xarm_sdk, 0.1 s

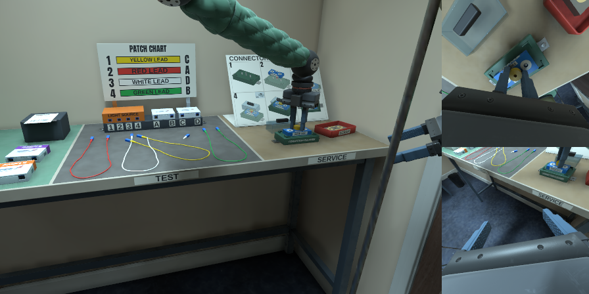R 498 -138 97, 49 71 -51, 84 -53 8, 110. L 828 -22 51, 0 0 -100, -66 -75 -1, 24. Base. Camera -96 322 341, 93 -8 -36, -8 -100 1
right.set_servo_cartesian([497.8, -138.1, 96.7, 171.5, -59.1, 64.8])
right.set_gripper_position(850)
left.set_servo_cartesian([827.9, -21.9, 50.6, -179.7, 0.0, -41.7])
left.set_gripper_position(189)
base.move(0.0, 0.0, 0.0)

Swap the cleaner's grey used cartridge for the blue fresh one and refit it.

right.set_servo_cartesian([497.9, -137.9, 96.6, 171.5, -59.0, 64.9])
left.set_servo_cartesian([827.8, -21.7, 51.0, -179.7, 0.0, -41.6])
left.set_gripper_position(305)
